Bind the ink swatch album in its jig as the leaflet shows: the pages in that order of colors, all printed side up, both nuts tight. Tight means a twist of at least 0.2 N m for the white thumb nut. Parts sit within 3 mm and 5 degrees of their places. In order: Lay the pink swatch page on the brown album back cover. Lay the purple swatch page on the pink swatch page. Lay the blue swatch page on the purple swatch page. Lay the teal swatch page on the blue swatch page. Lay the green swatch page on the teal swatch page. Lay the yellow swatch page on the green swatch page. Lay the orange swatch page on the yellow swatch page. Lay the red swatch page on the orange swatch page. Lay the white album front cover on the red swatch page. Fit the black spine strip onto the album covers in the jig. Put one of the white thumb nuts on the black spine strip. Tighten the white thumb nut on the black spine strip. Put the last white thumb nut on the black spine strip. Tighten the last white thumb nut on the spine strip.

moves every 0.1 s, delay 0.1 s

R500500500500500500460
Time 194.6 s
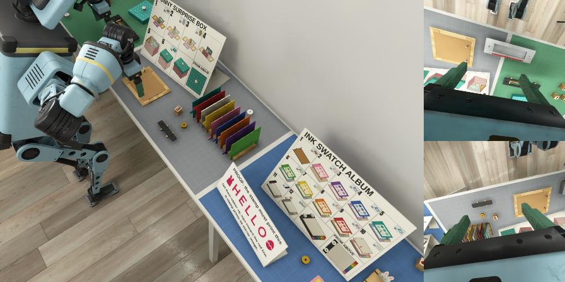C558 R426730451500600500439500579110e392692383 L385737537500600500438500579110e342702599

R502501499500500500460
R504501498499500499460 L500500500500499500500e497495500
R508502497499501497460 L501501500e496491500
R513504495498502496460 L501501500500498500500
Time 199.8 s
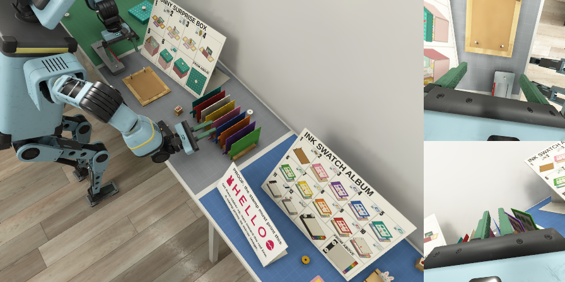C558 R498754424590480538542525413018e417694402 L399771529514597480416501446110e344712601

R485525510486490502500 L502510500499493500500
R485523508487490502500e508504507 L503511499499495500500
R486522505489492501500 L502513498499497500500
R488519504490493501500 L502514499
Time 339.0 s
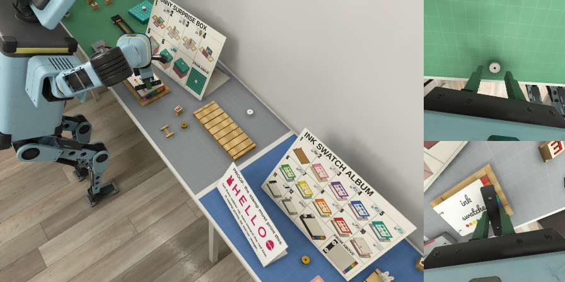C558 R428778494500600499540500408023e423683426 L304785628500600500547500412046e229736613

R482506536500484500500e519518530
R481506537500487500500e519521532
R482506533501492500500e515518530
R485506527e511514526
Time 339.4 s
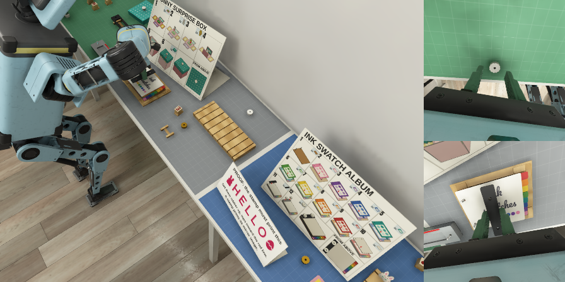C558 R420780509500600499559499419023e431689440 L304785628500600500547500412046e229736613

R490505518e507511518
R494503510
R498502504
hold
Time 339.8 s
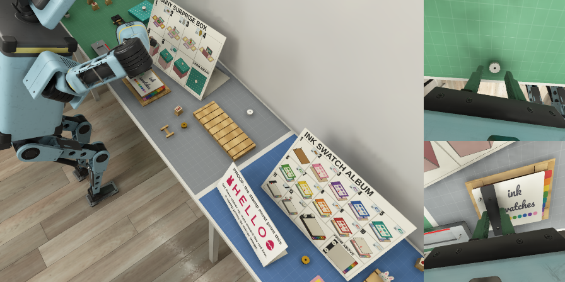C558 R416782516500600500559500420023e434694448 L304785628500600500547500412046e229736613

R500500500
hold
Re502504500
R498500502500499500500
R496501505e503507504
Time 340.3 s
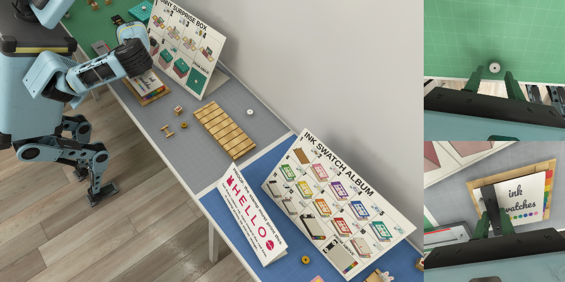C558 R416782516500600500560500420023e434694449 L304785628500600500547500412046e229736613

R493503507
R492503507e503508509
R493503506500499500500
R495504505e504509506
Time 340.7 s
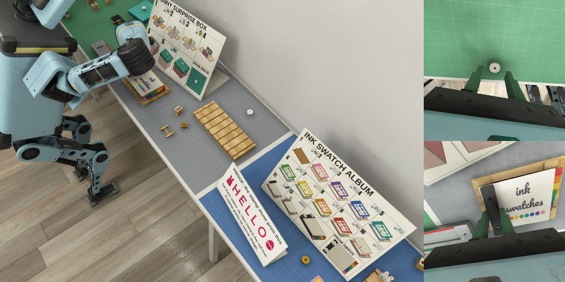C558 R413783519500600500560500420023e436697451 L304785628500600500547500412046e229736613

hold
hold
R500500500
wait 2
R500501500e501504500
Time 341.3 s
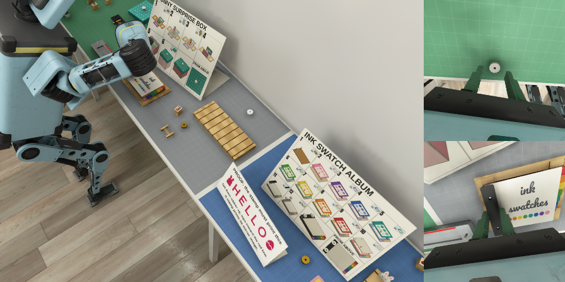C558 R412784520500600500561500420023e437699453 L304785628500600500547500412046e229735613

Re503508499
R500502500
R500503500e503509500
R499505500
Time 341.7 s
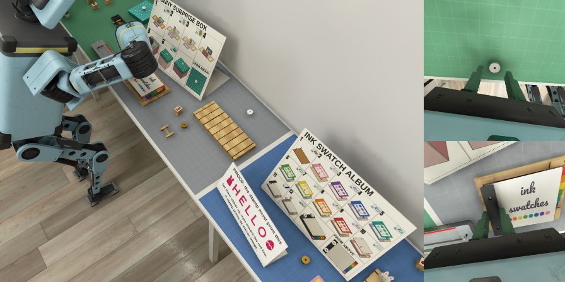C558 R412784520500600500561500421023e437701453 L304785628500600500547500412046e229735613

R500504500
R500503500e502506500
R500503500
R500502500
